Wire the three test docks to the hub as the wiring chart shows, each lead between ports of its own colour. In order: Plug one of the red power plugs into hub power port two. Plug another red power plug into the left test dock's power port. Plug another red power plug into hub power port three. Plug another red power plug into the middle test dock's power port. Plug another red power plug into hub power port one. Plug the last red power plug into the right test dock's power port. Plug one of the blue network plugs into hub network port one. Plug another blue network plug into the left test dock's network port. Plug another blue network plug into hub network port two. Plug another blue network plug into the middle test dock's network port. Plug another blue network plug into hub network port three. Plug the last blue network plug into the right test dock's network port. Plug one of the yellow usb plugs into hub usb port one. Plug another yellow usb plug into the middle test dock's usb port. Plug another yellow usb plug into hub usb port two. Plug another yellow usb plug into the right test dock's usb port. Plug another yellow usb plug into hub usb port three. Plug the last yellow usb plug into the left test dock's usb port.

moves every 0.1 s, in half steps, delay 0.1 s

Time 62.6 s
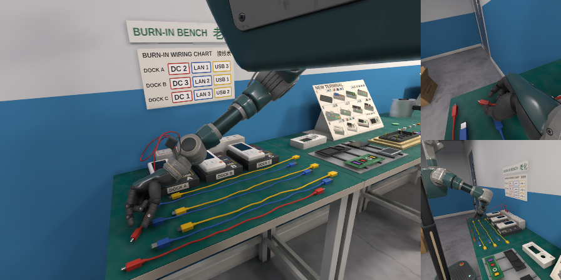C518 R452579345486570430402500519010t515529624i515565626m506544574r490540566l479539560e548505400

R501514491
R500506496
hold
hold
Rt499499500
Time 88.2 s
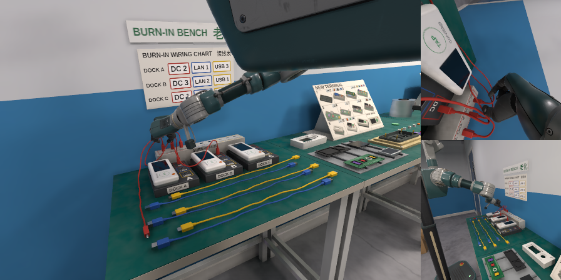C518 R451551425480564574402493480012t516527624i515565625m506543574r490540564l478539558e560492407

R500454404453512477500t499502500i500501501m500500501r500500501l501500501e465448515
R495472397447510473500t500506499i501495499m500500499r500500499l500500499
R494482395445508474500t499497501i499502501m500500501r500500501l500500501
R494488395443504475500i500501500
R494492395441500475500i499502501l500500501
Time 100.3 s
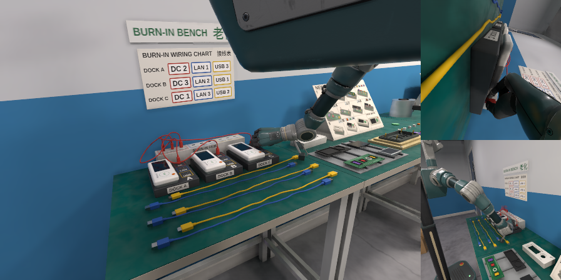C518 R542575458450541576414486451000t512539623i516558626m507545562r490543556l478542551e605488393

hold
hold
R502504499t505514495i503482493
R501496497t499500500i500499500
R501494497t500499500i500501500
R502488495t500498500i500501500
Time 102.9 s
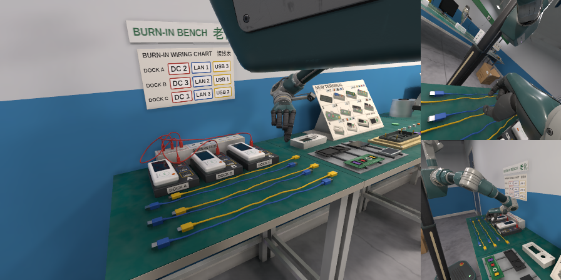C518 R561551404492591459479459411012t515528625i515567625m506543574r490540566l478539560e608472395

R509518434526448445500
R512522431529448446500
R512526431532446449500
R515532432533444453500
R521540436535444457500
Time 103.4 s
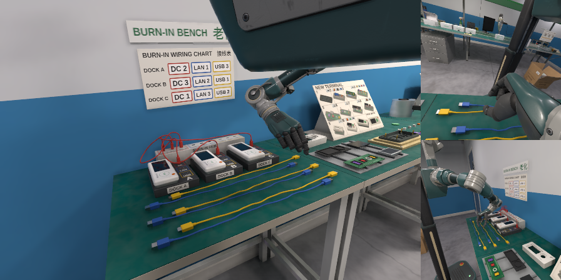C518 R566557388549587492510485402012t515528625i515567625m506543574r490540566l478539560e603475398

R525550443533448464500
R533558462525460475500
R536560482517474487500
R534550500509488495500
R526536505
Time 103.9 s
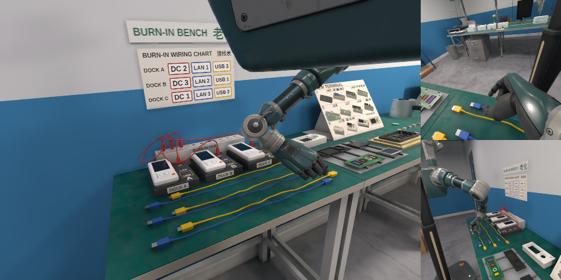C518 R575570380564571531543501410012t515528625i515567625m506543574r490540566l478539560e592488400

R513520506
R504508500
hold
hold
hold
R511508506500502500500
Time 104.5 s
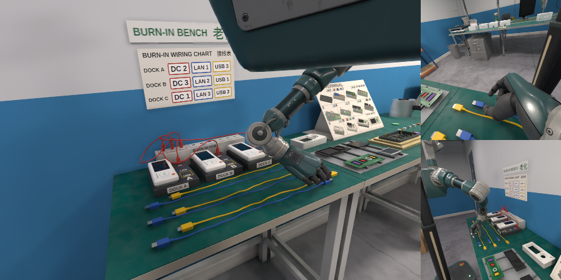C518 R577574381564570531543501410012t515528625i515567625m506543574r490540566l478539560e592490400

R522520513498504501500
R529526515
R528528511
R520526507
R512522504
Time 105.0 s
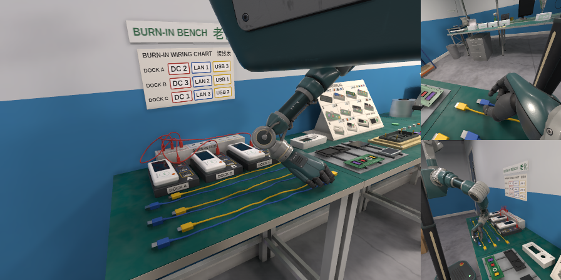C518 R582579384564571529541500409012t515528625i515567625m506543574r490540566l478539560e593490399

R504514500
hold
Rt499499500
Rt499503500i500498500
Rt499503499
Rt499508498i500493498m500500499r500500499l500501499
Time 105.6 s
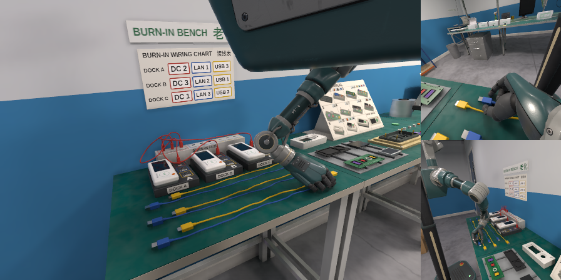C518 R584582385564571530542500409011t516528625i515566625m506543574r490540566l478539560e593491399

Rt500513497i501488497m500500497r500500497l501500497
Rt500512497i501488497l501501497
Rt500507498i501494499m500500497r500500497
Rt499508498i501493498m500500497r500500497l501501498
Rt499504499i500497499m500500497l500500498
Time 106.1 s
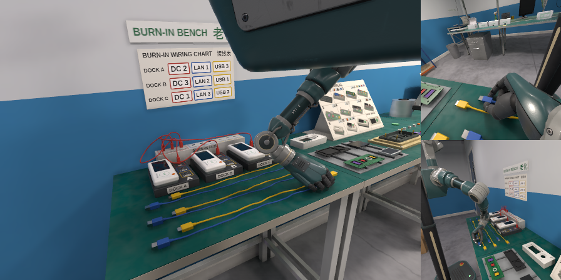C518 R584582385564571529542500409002t516535623i516560624m506543570r490540563l479540556e593491399

Rt499501500i500499500m500500497r500500497l500500498
Rt499503499i500498499m500500497l500500498
Rt499502499i500498499r500501498l500501498
Rt499504499i500497499m500501498r500501498
Rt499502500i500499500
Rt499503500i500498500m500501500r500501499
Rt499503499i500497499r500501500
R499490498t499507498i501493498m500500499r500501499
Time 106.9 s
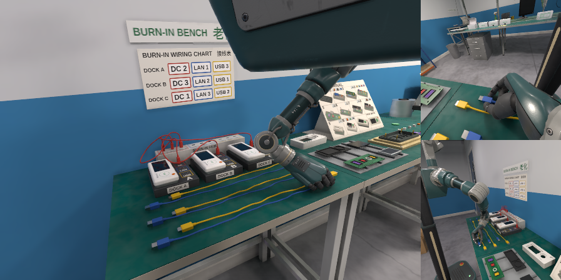C518 R584582385564571529542500409003t516534624i515561625m506544565r490541558l478541553e593491399

R495472498t500509497i502491497l500501499
R486444497498500507500t500504499i501496499m500500498r500501498
R475418497497500520500r500501499
R466398507494506541500
R457392521491518561500t501505498i500495498
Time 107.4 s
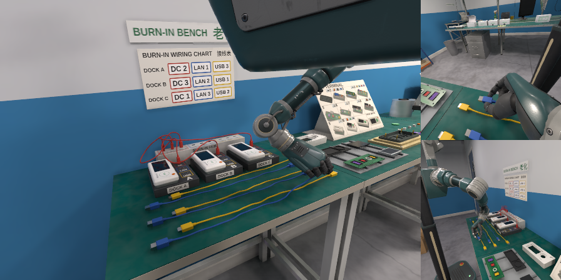C518 R580570385557577528541503409003t515535624i516561624m507544563r490543557l478542552e598484399

R447398535493530576500t501507498i500493498
R439414543497538582500t501509497i501492497
R432434547500544584500t501510497i501490497m500501500l500500499
R426454552503552580500t502511496i502489496r499500499e557452437
R417470557505558575500t502512496i502488496e538476453
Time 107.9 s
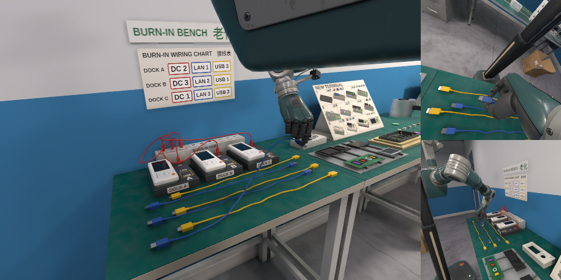C518 R563549394502599517505517402002t516535623i516560624m507545563r490543557l478542551e620459385

R409482558506562571500e523492470
R403490561503562563500t501512496
R401494561501562558500
R400500562498560550500
R397504561496556545500
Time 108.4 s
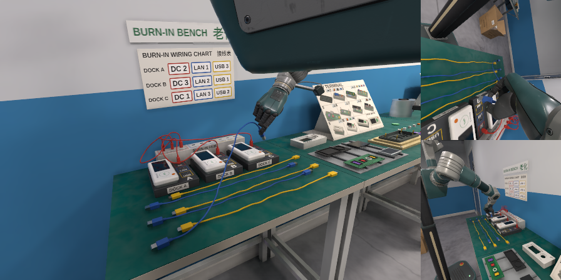C518 R538544410461587530448506415002t516536623i516560624m507545563r489543556l478542551e625457379

R392504560495550536500
R393502562496544529500
R393502562499536524500
R393502562502530516500
R392504560506524510500e425532556
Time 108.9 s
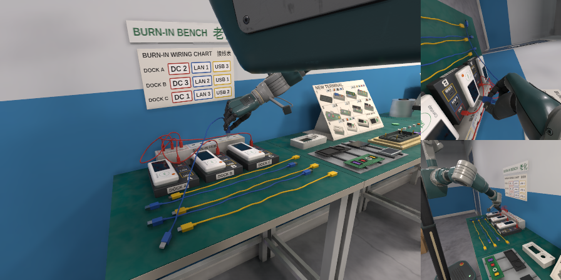C518 R511545426453577543421484441002t516536623i516560624m507545563r489543556l478542551e615465390

R391508561510520505500
R391514561516518496500
R394520558520518490500
R408524550521516488500
R429536538518512485500
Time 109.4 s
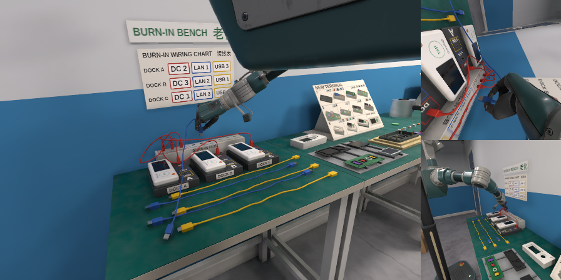C518 R485548443462572558412491453002t516536623i516560624m507545563r489543556l478542551e593471404

R455540523512508487500
R479538508
R497530499
Rt501507498i501493498m500500499
R499502498t501503499i500496499
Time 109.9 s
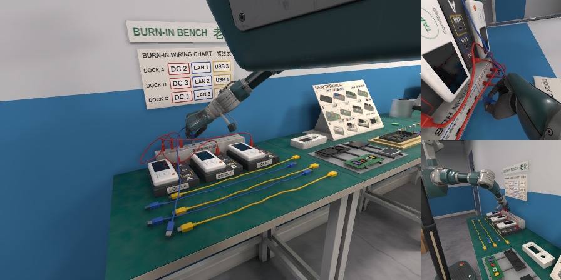C518 R478557447469570565410500457002t516536623i516560624m507545563r489543556l478542551e578473409

Rm500500501l501500501
Rr500500501
hold
hold
R501498497
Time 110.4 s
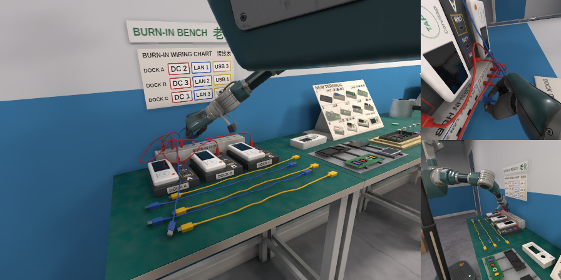C518 R477557448469570565410500457003t516535623i516561624m507545564r490543557l478542552e577474409

hold
hold
hold
hold
hold
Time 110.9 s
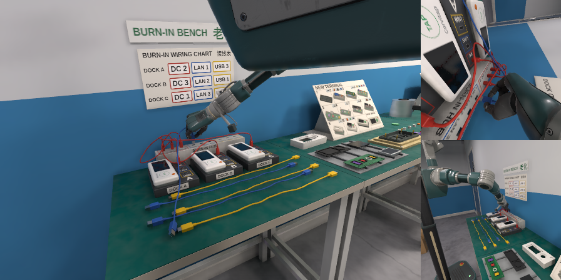C518 R478557448469570565410500457003t516535623i516561624m507545564r490543557l478542552e577474409

R497504497501500504500
R497510499503500507500
R503516497
R504512499501500504500
R499508498
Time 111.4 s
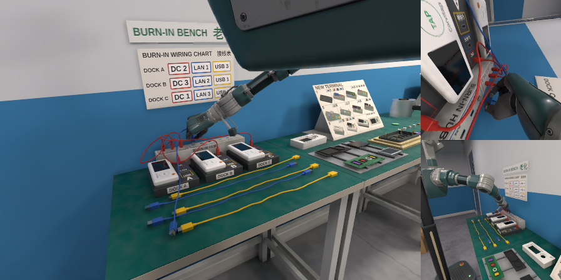C518 R477560448467568565410498457003t516535623i516561624m507545564r490543557l478542552e579479407

R499508498
R499508498t500504499m500499501
Rt500506499i501494499
Rt500504499i501496499
hold
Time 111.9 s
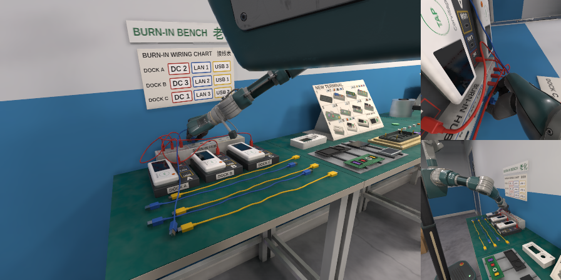C518 R477561448467568565410497457002t515535623i516561625m507544564r490543557l478542552e580483407

Rt500504499i500495499
hold
Rt501506498i501493498
R502504495t501511496i502489496
R504510494t501512496i502488496m500501499
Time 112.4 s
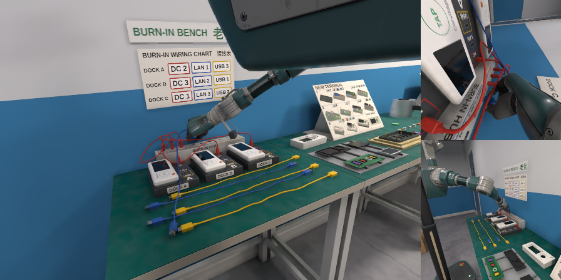C518 R477561448467568565410497457002t515535623i516561625m507544564r490543557l478542552e580483407

R507514495501500502500t501514496i502486496r500500499
R508518499499500503500t502516494i503483494l500500499
R509520501497500503500t503519493i504480492m500500499
R507522502t505522491i505475489
R507520502498500501500t505524490i505472488
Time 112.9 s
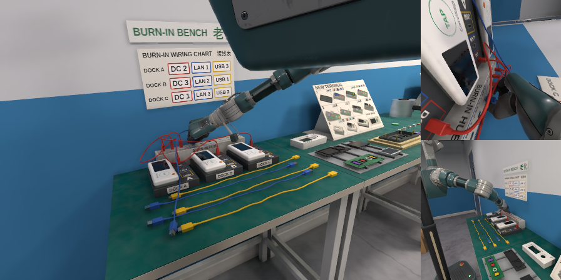C518 R478564448464567565410494457000t513538622i516562625m507545563r490543556l478542551e582487405

R506518500t506526488i506470486
hold
R506510500t507526488i506469486
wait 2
R502504499t505520491i505472488m500500501l500500501
R499496498t505511496i503482494m500498503r500500502l500500503
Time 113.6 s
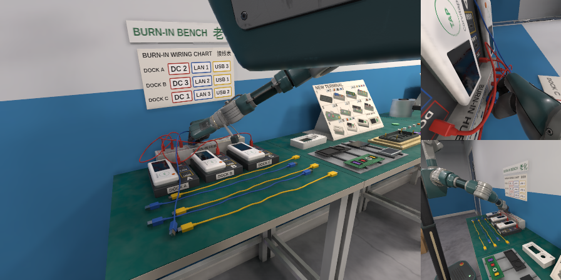C518 R478565448464567565410493457000t512539622i515563625m507545563r490543556l478542551e582490403

R500494496t503495501i500497499m500500506r500498507l501498506
R503490492t502490502i499503500m500499507r500498508l501498507
R509474484t502489502
R515452471501502502500i500502500m499500502r500499503l501499503
R515428456507508506500t501497500m499500502r500500502
